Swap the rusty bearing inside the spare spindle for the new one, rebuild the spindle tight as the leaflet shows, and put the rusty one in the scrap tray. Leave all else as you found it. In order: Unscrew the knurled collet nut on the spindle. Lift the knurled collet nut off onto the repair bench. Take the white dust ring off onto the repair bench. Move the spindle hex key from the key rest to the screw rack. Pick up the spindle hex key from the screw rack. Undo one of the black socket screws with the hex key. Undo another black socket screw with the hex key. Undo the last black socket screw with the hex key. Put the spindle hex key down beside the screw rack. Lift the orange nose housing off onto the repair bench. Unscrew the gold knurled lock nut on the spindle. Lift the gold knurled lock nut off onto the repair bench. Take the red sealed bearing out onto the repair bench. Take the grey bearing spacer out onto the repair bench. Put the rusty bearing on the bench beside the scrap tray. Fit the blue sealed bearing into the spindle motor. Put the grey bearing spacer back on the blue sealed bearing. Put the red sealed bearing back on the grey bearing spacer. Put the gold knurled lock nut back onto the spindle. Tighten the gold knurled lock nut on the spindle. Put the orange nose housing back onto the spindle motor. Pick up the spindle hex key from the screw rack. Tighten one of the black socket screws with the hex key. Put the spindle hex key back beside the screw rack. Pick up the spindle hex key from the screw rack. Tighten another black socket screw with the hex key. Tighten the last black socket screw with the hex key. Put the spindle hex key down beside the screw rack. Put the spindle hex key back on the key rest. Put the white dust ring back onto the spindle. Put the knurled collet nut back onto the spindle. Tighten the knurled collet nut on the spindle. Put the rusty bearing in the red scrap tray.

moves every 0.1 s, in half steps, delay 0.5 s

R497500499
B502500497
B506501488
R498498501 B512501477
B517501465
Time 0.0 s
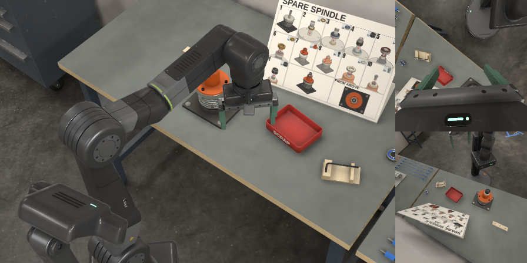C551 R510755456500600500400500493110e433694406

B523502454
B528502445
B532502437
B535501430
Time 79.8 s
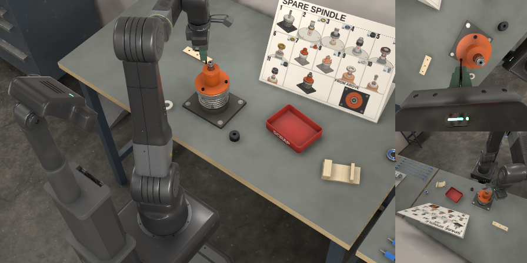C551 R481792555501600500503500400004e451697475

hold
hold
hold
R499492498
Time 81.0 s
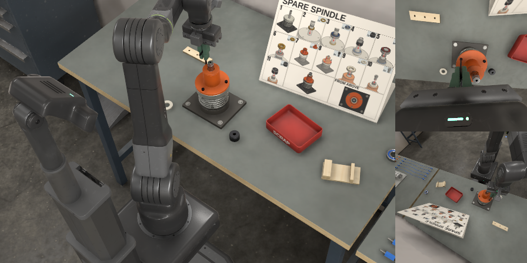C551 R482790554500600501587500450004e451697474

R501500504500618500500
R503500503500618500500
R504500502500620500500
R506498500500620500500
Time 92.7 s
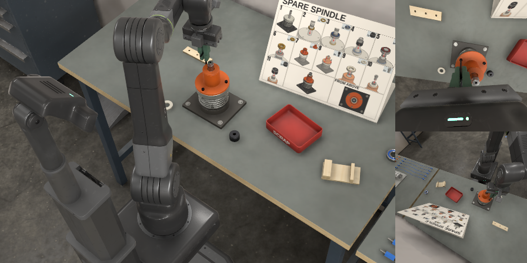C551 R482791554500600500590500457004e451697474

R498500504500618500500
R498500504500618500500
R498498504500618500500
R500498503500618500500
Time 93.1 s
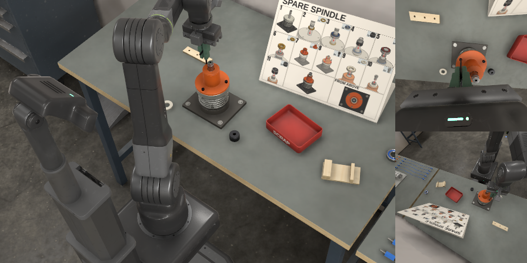C551 R482789554501600501582500443004e451697473

R501500502500618500500
R504500502500618500500
R504500502500618500500
R506498500500618500500
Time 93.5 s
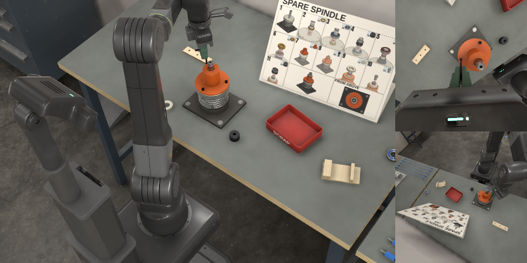C551 R482789555501600500521500402004e451697475

R504498499500618500500
R504498499500620500500
R506500498500620500500
R505500496500618500500
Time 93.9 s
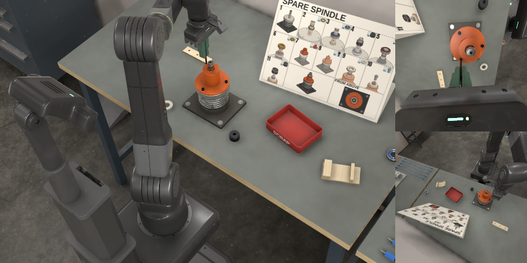C551 R482789556501600499430500429004e451698476

R503498495501618502500
R503498495502618499500
R503498495500618500500
R502498493500618500500
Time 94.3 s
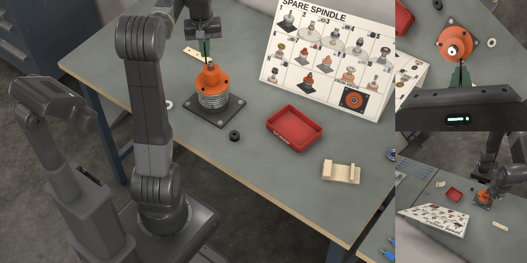C551 R483789557500600499400500509004e451698477

R501498492500620500500
R499500493500618500500
R498500494500618500500
R498498494502618499500
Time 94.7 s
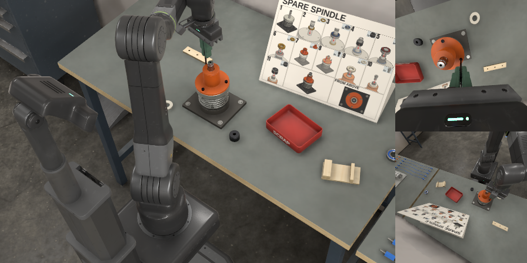C551 R484789556499600500444500583004e452698476

R496498495502610499500
R496498495500570500500
R500498497500526500500
hold
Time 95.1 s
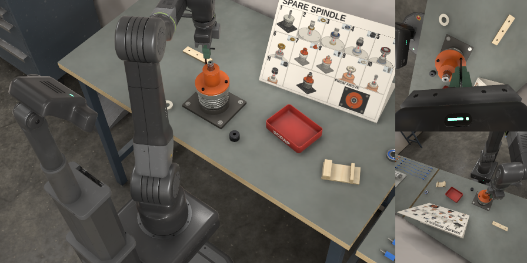C551 R484789555499600500528500596004e452697475

hold
R497508497500500500500
R497514497498492501500
R500510500498452501500
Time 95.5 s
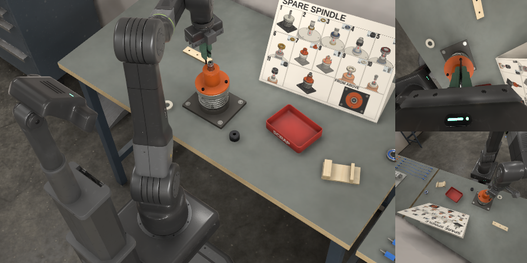C551 R483789554500600501585500553004e451697474

R503504500500408500500
R501500502500386500500
R503500503500382500500
R501500504498382501500
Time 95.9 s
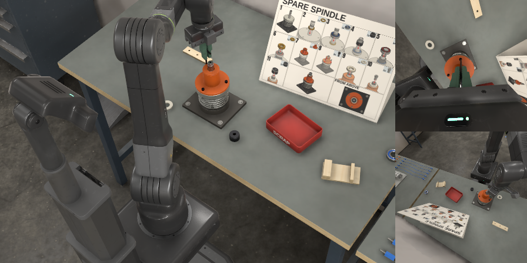C551 R483790554500600501586499551004e451697474

R500500503500382500500
R497500503500380500500
R497500503500380500500
R496500501498382501500
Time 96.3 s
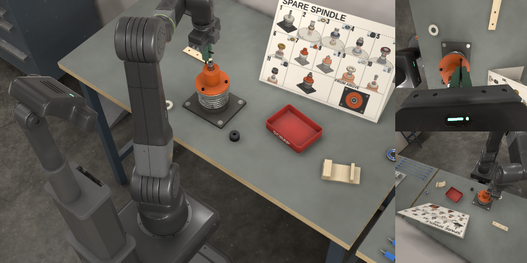C551 R484791555500600501545500589004e452697475

R496500501500382503500
R494500500501382502500
R493500498500382500500
R495500497500382500500
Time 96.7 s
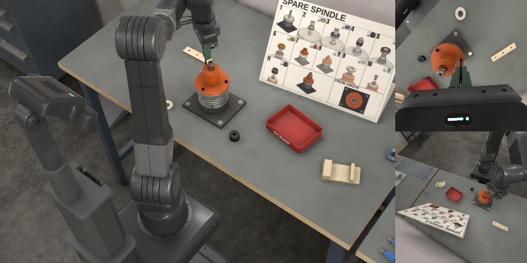C551 R484791556500600500460500591004e452698477

R495500497498382501500
R496500495498380501500
R495500494500380500500
R496500493500382500500
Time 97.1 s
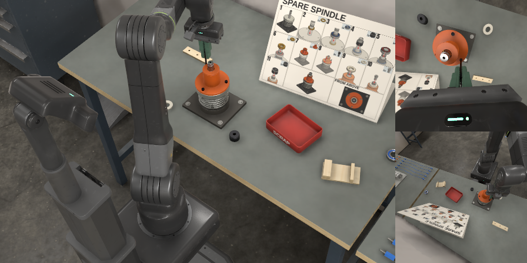C551 R483791557500600499407500537004e452698477

R498500494500382500500
R499500493500382500500
R499500493500382500500
R502500493500382500500
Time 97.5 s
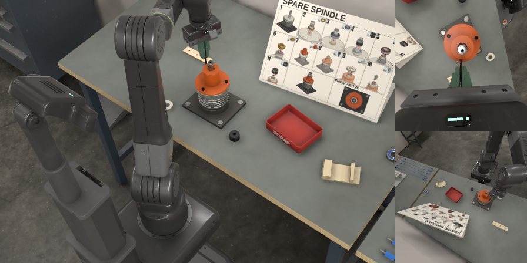C551 R482791557500600499418500443004e451698477

R502500493500382500500
R503500495500382500500
R503500495500388500500
R502500496500430500500
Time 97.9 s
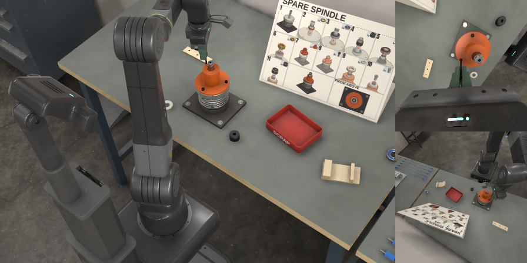C551 R481791556501600500492500400004e451697475

R500500497500474500500
hold
hold
R499492498
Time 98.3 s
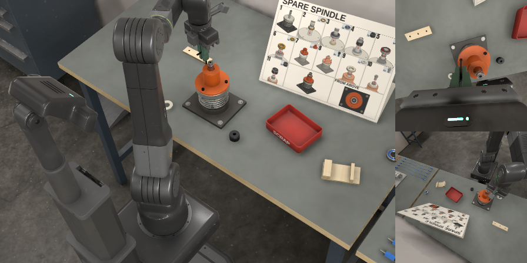C551 R482791555500600501564500423004e451697474

R499486498500508500500
R497486500500550500500
R497494500500594500500
R497500503500614500500
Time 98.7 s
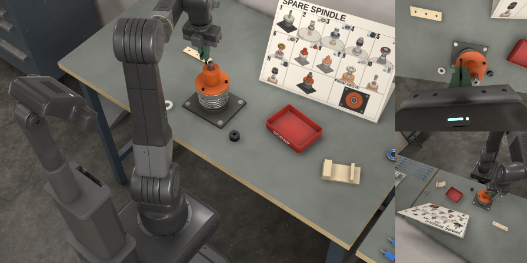C551 R482791554500600501590500456004e451697474

R498500504500616500500
R498498504500618500500
R500498503500618500500
R501498502500618500500
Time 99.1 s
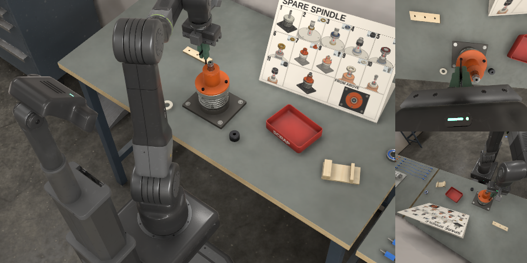C551 R482789554500600501582500443004e451697473

R503500503500618500500
R503500503500620500500
R504500502500620500500
R504498499500618500500
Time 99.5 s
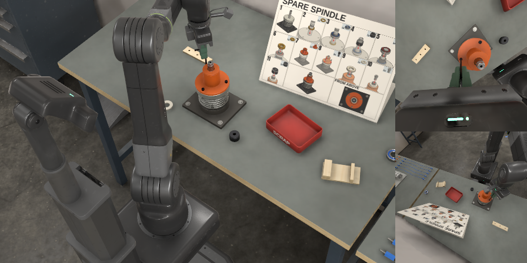C551 R481789555501600500522500402004e451697474

R504498499500618500500
R504498499500618500500
R506500498500618500500
R505500496500618500500
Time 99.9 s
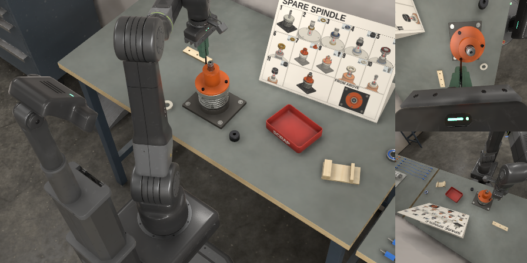C551 R482789556500600499430500429004e451698476

R503498495500620500500
R503498495500620500500
R503498495500618500500
R502500493500618500500
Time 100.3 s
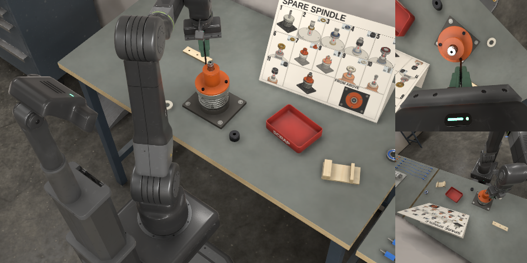C551 R483789557500600499400500509004e451698476

R501498492502618499500
R499498493502618499500
R498498494500618500500
R498500494500618500500
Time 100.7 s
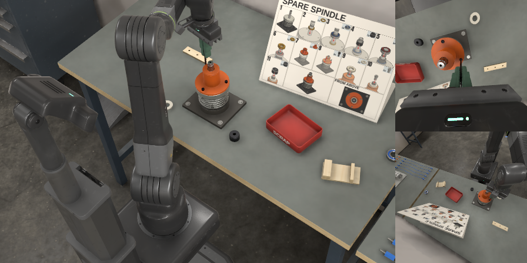C551 R483789556499600499435500576004e452698476

R498500494500610500500
R496498495500570500500
R499498498500526500500
hold
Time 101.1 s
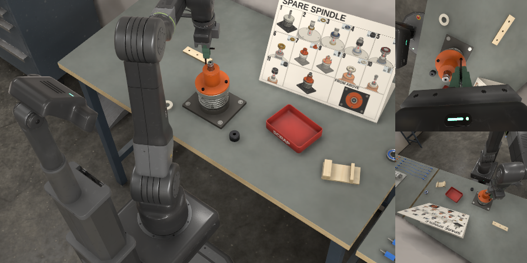C551 R484789555499600500528500596004e452697475

hold
R500506497502500499500
R500512497503492500500
R502508499501452502500
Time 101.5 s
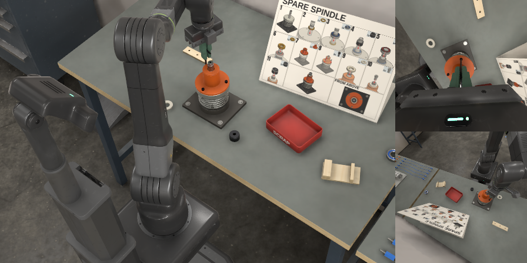C551 R483789554499600500585500553004e451697474

R503504500500408500500
R503500503500386500500
R500500503500382500500
R500500503500382500500
